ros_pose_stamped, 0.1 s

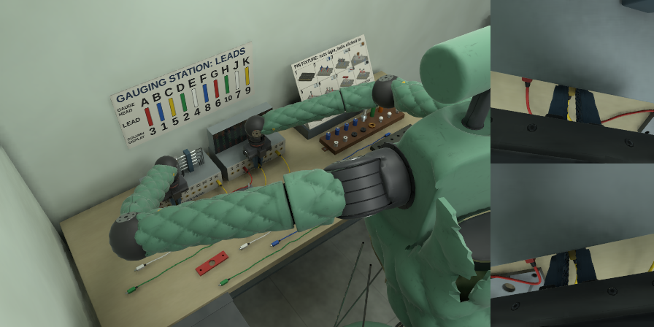R 738 288 48, 0 0 -100, 27 -96 0, 11. L 635 657 49, 0 0 -100, 27 -96 0, 11. Base. Camera -453 634 1332, 68 -17 -72, -29 -96 -5
right_pose: {position: {x: 0.7385, y: 0.2876, z: 0.0476}, orientation: {x: 0.991, y: 0.135, z: 0.000, w: 0.001}}
right_gripper: {position: 0.0108}
left_pose: {position: {x: 0.6354, y: 0.6568, z: 0.0494}, orientation: {x: -0.991, y: -0.136, z: 0.002, w: 0.000}}
left_gripper: {position: 0.0108}
base: {forward: 0.0000, left: 0.0000, turn_left: 0.000}

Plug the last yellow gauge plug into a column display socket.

right_pose: {position: {x: 0.7440, y: 0.2897, z: 0.0482}, orientation: {x: 0.991, y: 0.135, z: 0.001, w: 0.001}}
right_gripper: {position: 0.0000}
left_pose: {position: {x: 0.6409, y: 0.6578, z: 0.0493}, orientation: {x: -0.991, y: -0.136, z: 0.001, w: 0.001}}
left_gripper: {position: 0.0000}
base: {forward: -0.0001, left: -0.0001, turn_left: 0.000}
